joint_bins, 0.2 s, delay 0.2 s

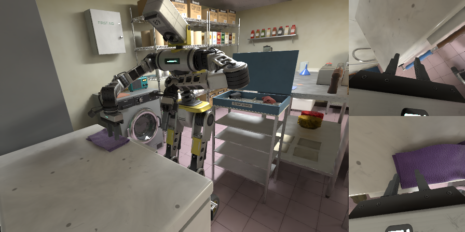R joints 68 5 -73 60 59 -93 46, 531 -28 907, 5 -8 -100, 10 -99 8, 41. L joints 77 51 -98 135 37 -92 29, 402 198 960, 55 18 -82, -67 -48 -56, 40. Torso joints 466. Base. Camera 880 715 1266, -68 -64 -34, -67 74 -6

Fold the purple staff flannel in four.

128 123 128 120 127 128 130 96 128 128 128 128 128 128 128 92 128 128 128 128
